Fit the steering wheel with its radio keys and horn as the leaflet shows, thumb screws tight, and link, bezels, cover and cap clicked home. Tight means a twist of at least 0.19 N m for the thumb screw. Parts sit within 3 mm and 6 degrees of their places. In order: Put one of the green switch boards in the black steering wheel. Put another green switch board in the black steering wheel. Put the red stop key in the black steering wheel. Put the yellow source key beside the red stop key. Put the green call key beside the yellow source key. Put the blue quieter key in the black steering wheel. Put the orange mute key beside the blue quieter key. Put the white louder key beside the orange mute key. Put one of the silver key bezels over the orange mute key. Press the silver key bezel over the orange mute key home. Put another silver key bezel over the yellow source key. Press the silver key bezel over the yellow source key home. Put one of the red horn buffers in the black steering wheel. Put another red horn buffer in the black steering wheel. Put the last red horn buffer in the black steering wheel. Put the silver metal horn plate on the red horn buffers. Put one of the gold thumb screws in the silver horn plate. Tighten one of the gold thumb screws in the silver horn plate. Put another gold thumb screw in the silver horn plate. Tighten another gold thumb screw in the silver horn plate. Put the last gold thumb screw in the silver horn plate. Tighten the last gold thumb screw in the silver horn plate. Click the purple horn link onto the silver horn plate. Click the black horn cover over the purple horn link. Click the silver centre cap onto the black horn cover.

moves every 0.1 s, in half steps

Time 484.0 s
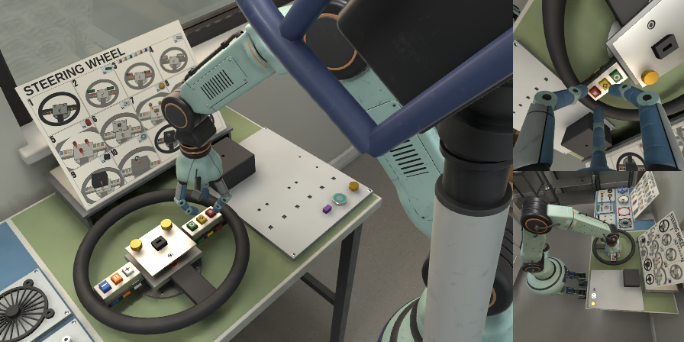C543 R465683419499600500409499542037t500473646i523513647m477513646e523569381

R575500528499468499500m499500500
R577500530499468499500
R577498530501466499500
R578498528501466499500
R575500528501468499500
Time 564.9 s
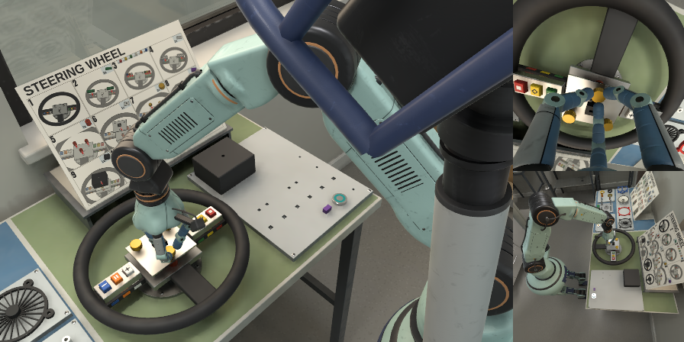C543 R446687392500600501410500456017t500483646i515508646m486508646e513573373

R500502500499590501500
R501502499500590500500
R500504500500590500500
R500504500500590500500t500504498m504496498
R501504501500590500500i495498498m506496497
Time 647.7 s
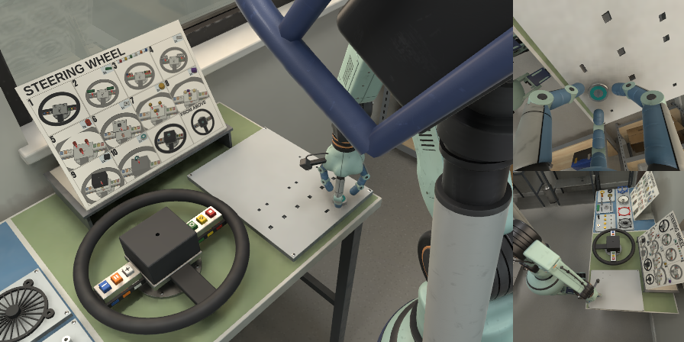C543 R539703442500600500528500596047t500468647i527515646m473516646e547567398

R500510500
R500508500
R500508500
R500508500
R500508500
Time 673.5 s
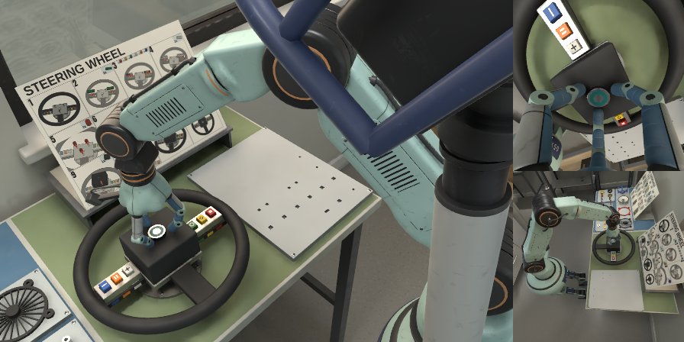C543 R440680399500600501528499596044t500470646i526515646m474515646e512574374

hold
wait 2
R500498500
R500494500m499500500
R500486500t500493500i506504500m493504500
R501478499
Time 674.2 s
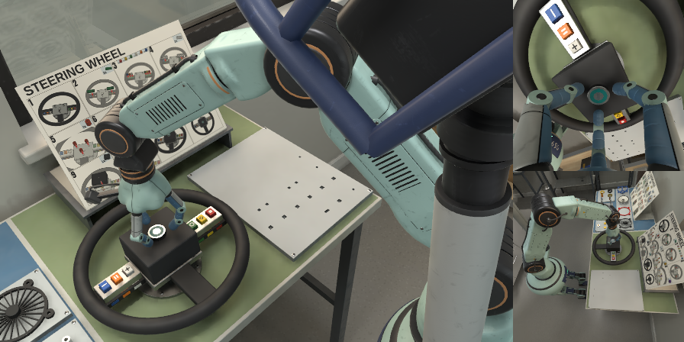C543 R440679399500600501528499596050t500467646i528516646m472516646e512574374

R500468500t500489500i510506500m490506500
R500458500t500484500i514508500m486508500
R501446501t500490500i509505500m491505500
R504440502t500483500i516509500m484509500
R507434504t500493500i507504500m493504500
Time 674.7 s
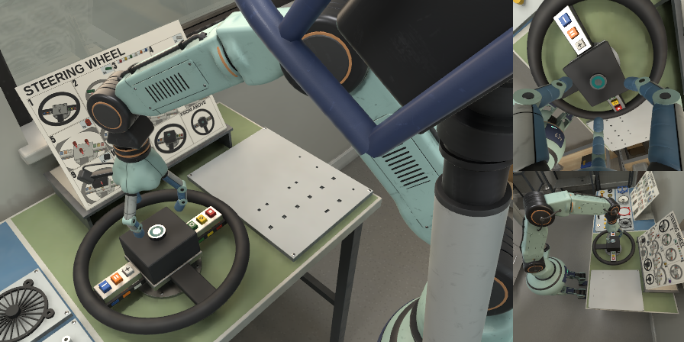C543 R441665399499600501528499596092t500445647i547527647m453527647e517570372

R512434508t500483500i515509500m485509500
R518438511t500476500i521512500m479512500
R524442514t500480501i521512500m480512500
R530448518t500487500
R536454521t500495499
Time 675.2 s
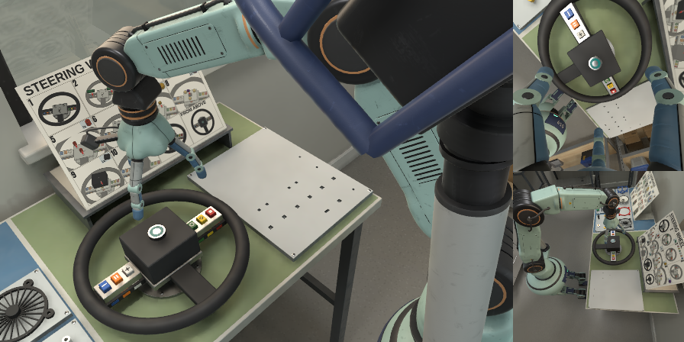C543 R447649403499600501528499596142t500420647i571541647m429541647e525564371

R540460525t500497499
R544466527
R549472529
R550476527
R550480527
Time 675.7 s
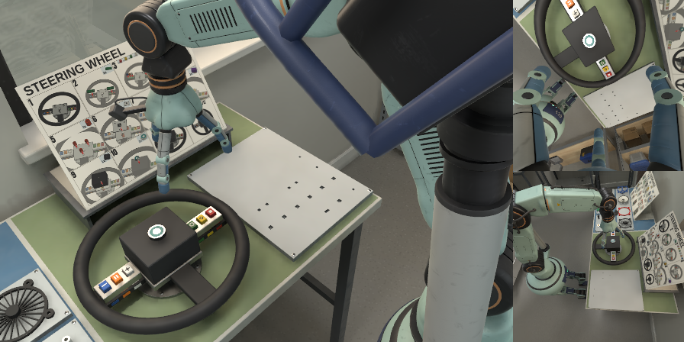C543 R458641409499600501528499596142t500418646i571541647m429541647e535559370

R547486527
R542490524
R535494520
R524496514
R511498506
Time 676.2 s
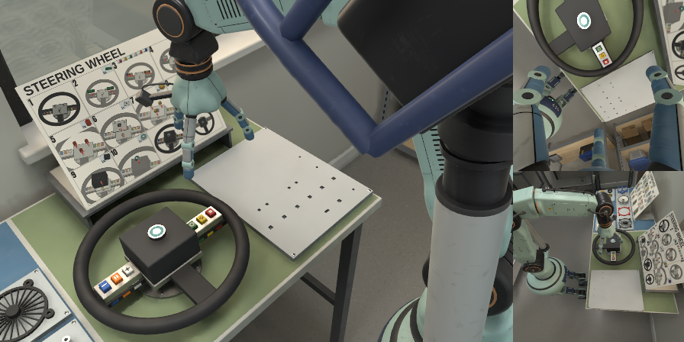C543 R469639415499600501528499596142t500418646i571541647m429541647e541557369

hold
R500500500
hold
hold
hold
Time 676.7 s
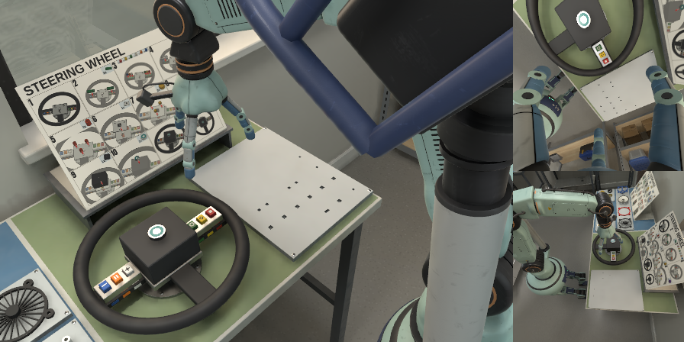C543 R469639415500600501528499596142t500418646i571541647m429541647e541557369

hold
hold
hold
hold
hold
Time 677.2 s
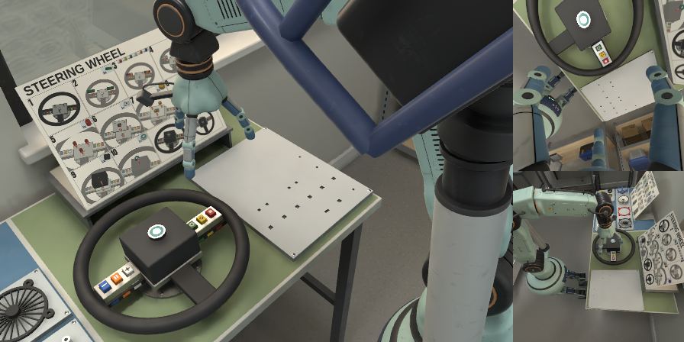C543 R469639415500600501528499596142t500418646i571541647m429541647e541557369

done
